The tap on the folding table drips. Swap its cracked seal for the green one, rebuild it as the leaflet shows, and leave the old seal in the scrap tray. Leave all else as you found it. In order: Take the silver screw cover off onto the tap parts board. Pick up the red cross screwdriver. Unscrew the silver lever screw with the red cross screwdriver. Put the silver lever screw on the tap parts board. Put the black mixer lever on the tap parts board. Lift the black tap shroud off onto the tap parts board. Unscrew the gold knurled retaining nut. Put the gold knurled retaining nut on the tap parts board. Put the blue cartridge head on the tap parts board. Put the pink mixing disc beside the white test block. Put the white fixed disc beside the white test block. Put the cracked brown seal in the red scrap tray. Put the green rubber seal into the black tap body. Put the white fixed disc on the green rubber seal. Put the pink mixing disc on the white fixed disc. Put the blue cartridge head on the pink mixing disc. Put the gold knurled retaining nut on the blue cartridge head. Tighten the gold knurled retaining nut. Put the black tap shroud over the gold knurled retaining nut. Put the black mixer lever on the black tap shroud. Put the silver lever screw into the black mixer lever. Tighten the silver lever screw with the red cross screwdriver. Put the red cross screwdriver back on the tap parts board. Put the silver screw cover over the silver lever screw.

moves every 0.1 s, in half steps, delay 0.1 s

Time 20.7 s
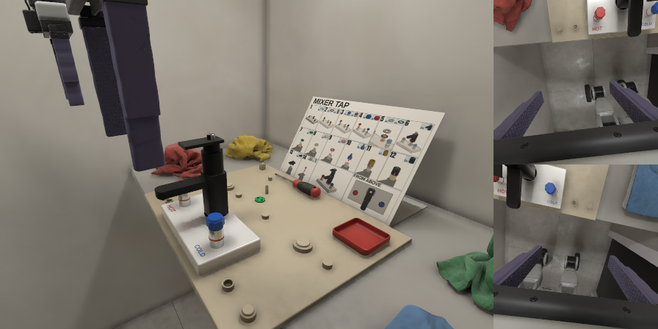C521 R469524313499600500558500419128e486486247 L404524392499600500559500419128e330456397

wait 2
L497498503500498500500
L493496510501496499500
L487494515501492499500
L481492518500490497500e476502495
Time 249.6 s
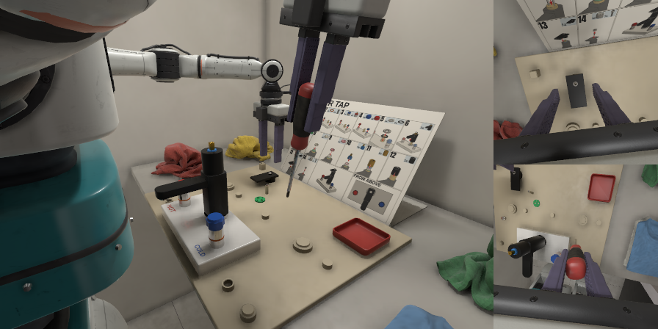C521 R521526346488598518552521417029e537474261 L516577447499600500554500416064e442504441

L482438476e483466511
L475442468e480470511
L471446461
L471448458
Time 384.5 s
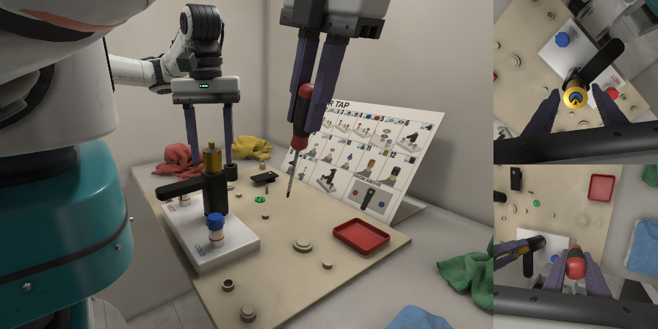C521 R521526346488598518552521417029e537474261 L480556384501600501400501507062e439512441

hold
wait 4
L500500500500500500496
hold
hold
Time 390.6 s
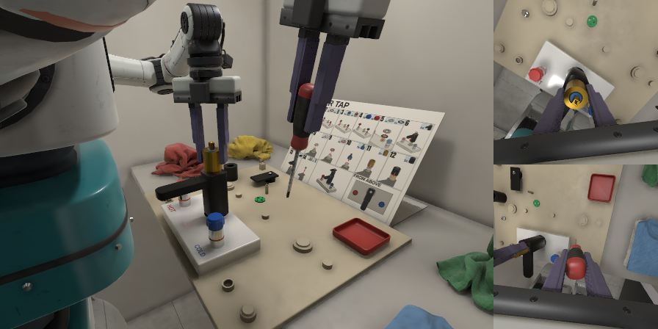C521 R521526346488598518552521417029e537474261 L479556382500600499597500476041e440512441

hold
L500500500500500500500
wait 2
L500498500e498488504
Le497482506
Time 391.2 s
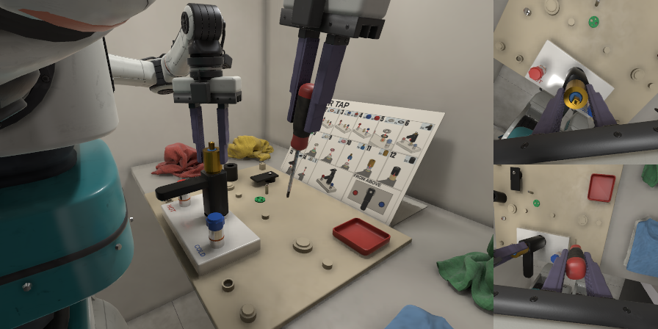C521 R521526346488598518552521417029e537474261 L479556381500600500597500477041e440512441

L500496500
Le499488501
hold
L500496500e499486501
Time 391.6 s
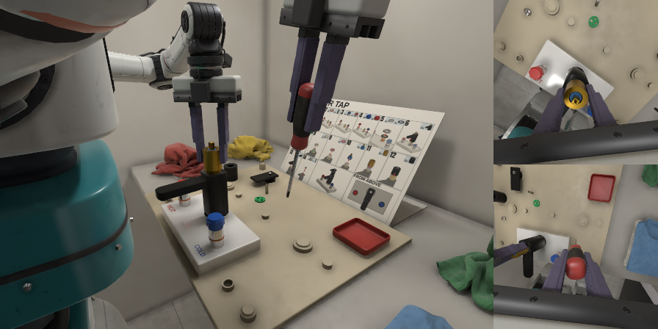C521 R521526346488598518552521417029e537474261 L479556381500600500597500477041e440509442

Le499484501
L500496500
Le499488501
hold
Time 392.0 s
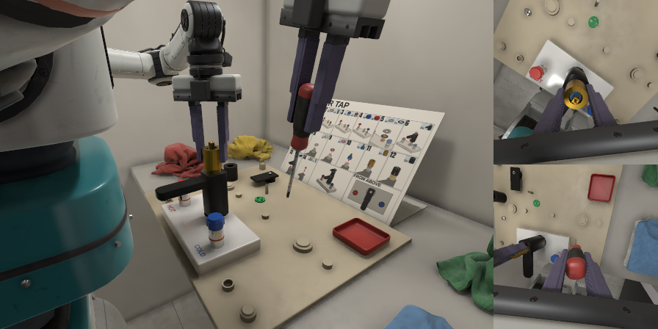C521 R521526346488598518552521417029e537473261 L479555381500600500597500477041e439506442

L501498501e499488501
hold
hold
L499498501
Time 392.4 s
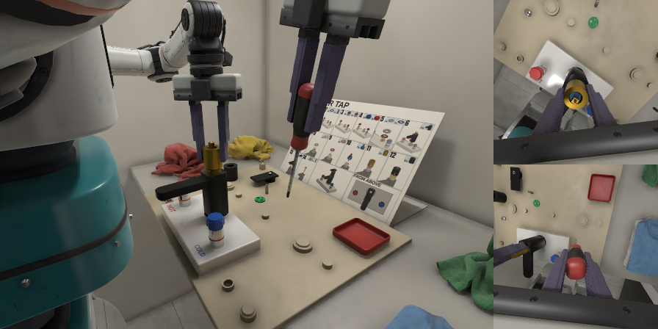C521 R521526346488598518552521417029e538473261 L479555382500600500597500477041e439504443

hold
hold
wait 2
L500496497500500500490
L500490497e500482503
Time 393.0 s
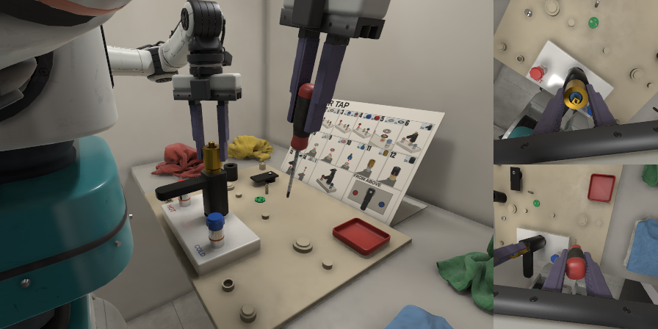C521 R521526346488598518552521417029e538473261 L479555382500600500597500477041e439504443

L501484499e499472501
L501480499e500470503
L499476499e497464503
Re500504500 L497472500e494460503
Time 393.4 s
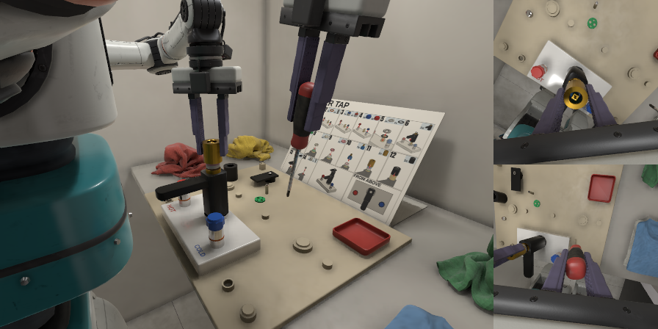C521 R521527346488598518552521417029e538473261 L479551381500600500597500477041e439499443

L499464501e494458500
L500458500e496460498
L500448500e494450497
L500448500499502501500e493454496
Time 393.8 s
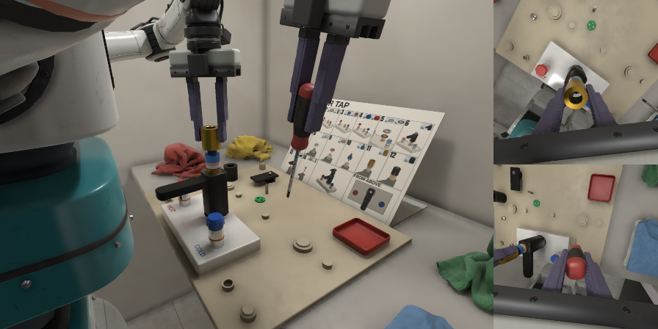C521 R521526346488598518552521417029e537474261 L479542381500600500597500477041e438490443

L510454507499508501500e494460494
L522462515500514500500e496464493
L532482519501520499500e503482494
L541498522500526500500e510504496
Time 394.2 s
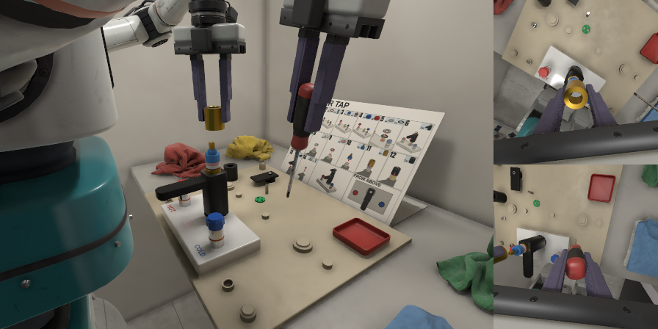C521 R521526346488598518552521417029e538474261 L482533383500600499595500469041e436480442

L545506526500528500500
L545506526501526499500
L546502525501526499500
L546502525501528499500
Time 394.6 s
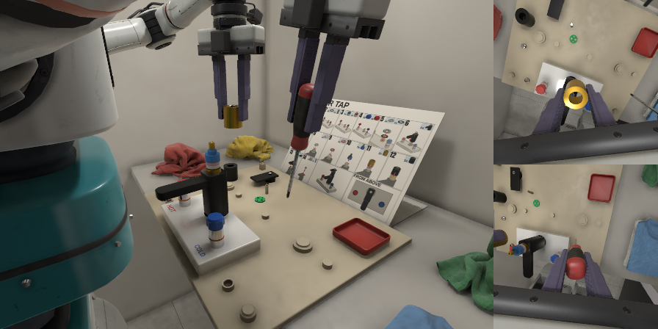C521 R521526346488598518552521417029e538474261 L492534389499600499587500450041e439482441

L545502524501528499500
L543504522500526500500
L545506524500526500500
L548508524500528497500
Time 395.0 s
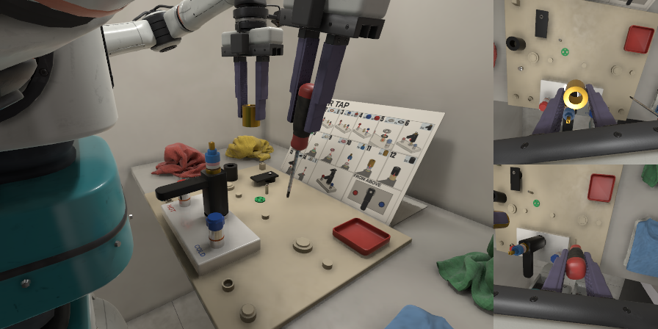C521 R521526346488598518552521417029e538473261 L502535395498600499575501433041e443484438

L549514525500526497500
L548522527501524499500
L545532524501520499500
L543538522501516499500
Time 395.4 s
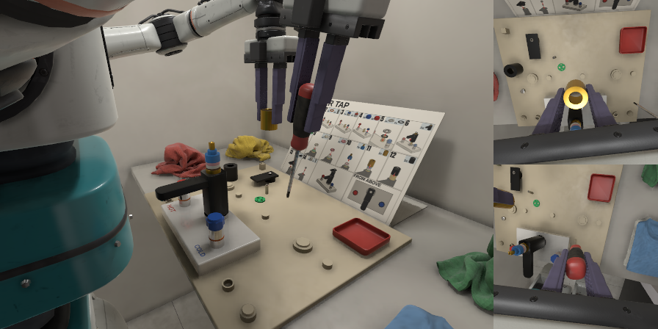C521 R521526346488598518552521417029e538473261 L512539401499600499560500420041e448487436

L536544518501510499500e517514489
L531550512500506500500e513516490
L529550513
L527552513500502497500
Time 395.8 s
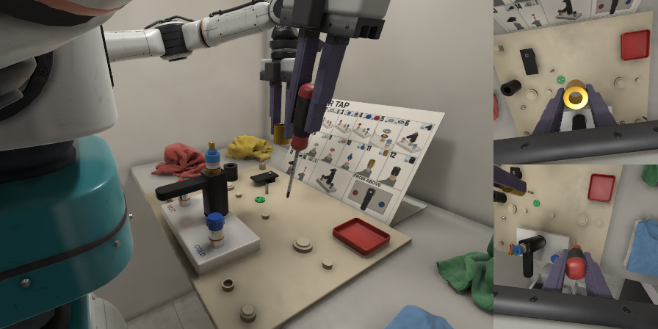C521 R521527346488598518552521417029e538473261 L520550404498600500554500416041e452490433

L527552513
L527554513
L524556510500500500500
L520556509
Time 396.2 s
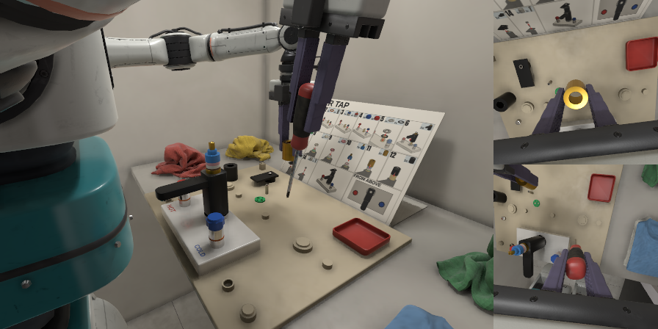C521 R521526346488598518552521417029e538474261 L526562407499600499554500416041e455496431

L518556507
L514554506
L511556506
L507556504
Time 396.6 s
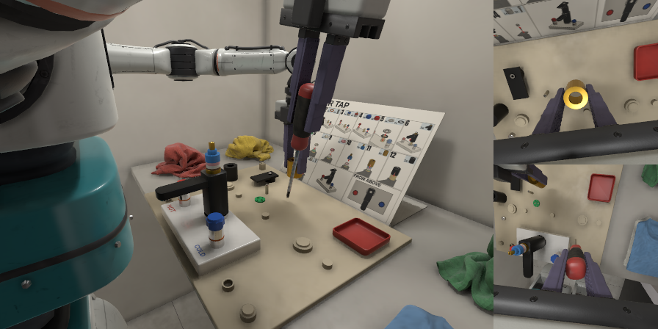C521 R521526346488598518552521417029e538474261 L529574409499600499554500416041e457503428

L500550503
L497544500
L497536500
L499528501
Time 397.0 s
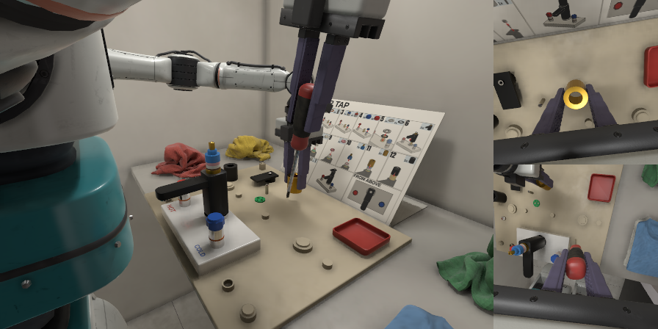C521 R521526346488598518552521417029e538474261 L530586409499600500554500416041e458509427

L500522500
L500520497
L500516497
L500512497
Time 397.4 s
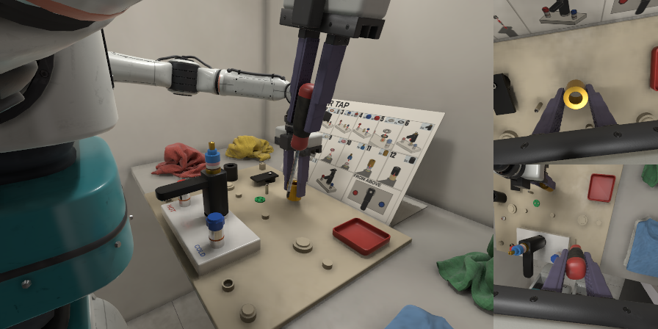C521 R521526346488598518552521417029e538474261 L529591409499600499554500416041e458512426

hold
hold
hold
L501500501
L501502501
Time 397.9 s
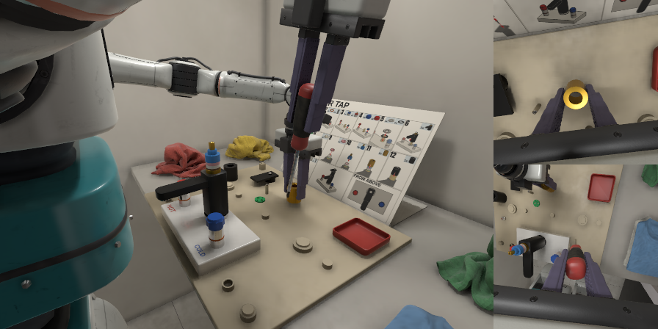C521 R521526346488598518552521417029e538474261 L530592409499600500554500416041e458513426

L501504499
L501504499
L500504500
L500504500
